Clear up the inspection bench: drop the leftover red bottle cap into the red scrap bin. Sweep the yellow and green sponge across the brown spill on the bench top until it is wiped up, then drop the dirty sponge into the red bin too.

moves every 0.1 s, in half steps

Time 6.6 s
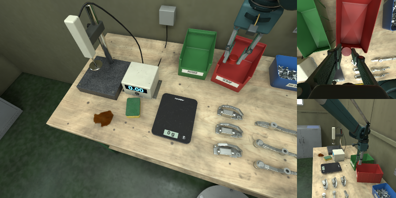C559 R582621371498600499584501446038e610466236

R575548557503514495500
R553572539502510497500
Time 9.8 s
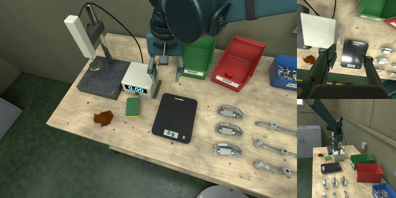C559 R506621348502600501599499485082e589469236

R399508467498486503500
R398514468498486503500
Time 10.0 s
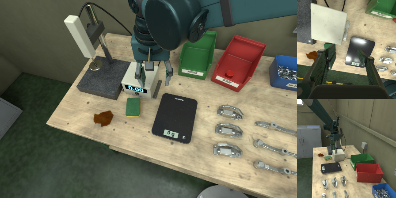C559 R495622345502600500599498490083e584471237

R402526469499486504500
R408538468499488504500
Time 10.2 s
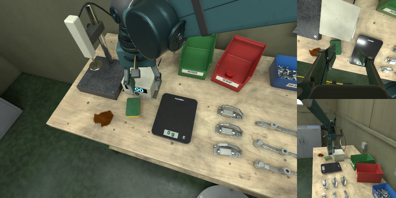C559 R484625341501600500600499495083e579473239

R417554472499492504500
R431564477498494503506
